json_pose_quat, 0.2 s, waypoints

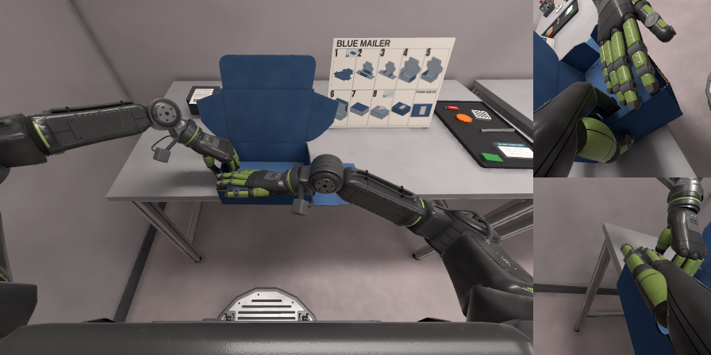R 354 45 859, -14 38 -92, 45 85 28, 33, tips 56 104 74, 27 145 95, 6 158 95, -17 144 98, -40 123 85. L 460 125 863, 0 -2 -100, 0 100 -2, 5, tips 15 -38 123, 21 -57 125, 4 -58 124, -12 -59 121, -27 -59 109. Base. Head 0 52. Camera 96 0 1315, 62 0 -79, 0 -100 0
{"right": {"position": [0.354, 0.045, 0.859], "rotation": [0.110, -0.214, -0.955, -0.172], "gripper": 0.033, "thumb": [0.056, 0.104, 0.074], "index": [0.027, 0.145, 0.095], "middle": [0.006, 0.158, 0.095], "ring": [-0.017, 0.144, 0.098], "little": [-0.040, 0.123, 0.085]}, "left": {"position": [0.460, 0.125, 0.863], "rotation": [0.002, 0.001, -1.000, 0.010], "gripper": 0.005, "thumb": [0.015, -0.038, 0.123], "index": [0.021, -0.057, 0.125], "middle": [0.004, -0.058, 0.124], "ring": [-0.012, -0.059, 0.121], "little": [-0.027, -0.059, 0.109]}, "base": [0.000, 0.000, 0.000], "head": [-0.001, 0.908]}

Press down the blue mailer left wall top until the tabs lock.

{"right": {"position": [0.354, 0.043, 0.853], "rotation": [0.117, -0.219, -0.956, -0.155], "gripper": 0.017, "thumb": [0.055, 0.104, 0.075], "index": [0.026, 0.142, 0.099], "middle": [0.000, 0.146, 0.109], "little": [-0.040, 0.123, 0.086]}, "left": {"position": [0.460, 0.125, 0.861], "rotation": [0.003, 0.001, -1.000, 0.010], "gripper": 0.000, "thumb": [0.016, -0.051, 0.119], "index": [0.020, -0.050, 0.121], "middle": [0.005, -0.053, 0.122], "ring": [-0.012, -0.058, 0.120]}}
